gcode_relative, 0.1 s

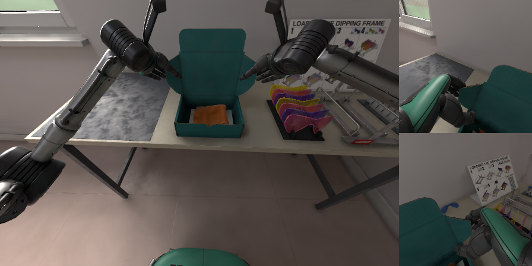R 650 -132 179, 50 50 -71, 70 -71 0, 49, tips 15 15 125, 21 79 125, 4 79 125, -12 79 122, -28 81 110. L 649 124 182, 50 -50 -71, -71 -71 0, 49, tips 15 -15 124, 21 -79 126, 4 -79 125, -12 -80 122, -28 -82 109. Base. Head 3 34. Camera 192 5 391, 67 5 -74, 6 -100 -1

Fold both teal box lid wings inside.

T1 G91 G1 X-0.8 Y-0.6 Z0.3
T2 G91 G1 X-0.5 Y0.3 Z-0.1 A0.0 B0.0 C0.0 S49.6
